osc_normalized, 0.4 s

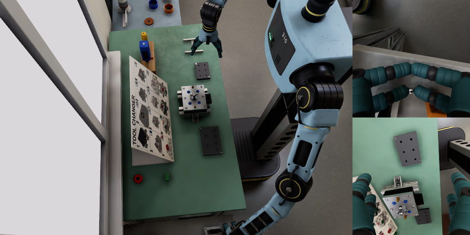R 301 -233 1031, 3 13 -99, -98 20 0, 112, tips 19 -66 131, 19 66 131, -19 66 131, -19 -66 131. L 267 568 767, 0 0 -100, -19 98 0, 0, tips 19 6 108, 19 -6 108, -19 -11 109, -19 12 109. Base. Camera 482 577 2106, -1 -41 -91, -100 8 -2

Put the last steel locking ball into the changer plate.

[0.000, 0.000, 0.000, 0.000, 0.000, 0.000, -1.00, 0.000, 0.000, 0.000, 0.000, 0.000, 0.000, 0.000, 0.000, 0.000, 0.000, 0.000, 0.000, -0.019, 0.004, 0.141, 0.000, 0.000, 0.000, 1.00, 0.000, 0.000, 0.000, 0.000, 0.000, 0.000, 0.000, 0.000, 0.000, 0.000, 0.000, 0.000, 0.000, 0.000, 0.000]
